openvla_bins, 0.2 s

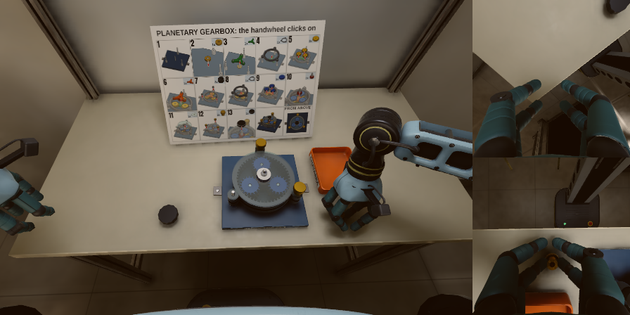R 244 139 514, 1 83 55, -100 2 -1, 6, tips 18 -13 130, 19 9 129, -19 16 131, -19 -13 131. L -375 97 421, 0 57 82, 77 52 -36, 28, tips 19 22 131, 19 -23 131, -19 -22 131, -19 21 131. Base. Head -1 56. Camera 537, 0 -56 -83

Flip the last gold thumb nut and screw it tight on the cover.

129 128 128 128 128 128 0 128 136 124 128 116 121 128 116 122 128 140 121 128 128 128 128 128 128 65 128 128 128 128 128 128 128 128 128 128 128 128 128 128 128 128 128
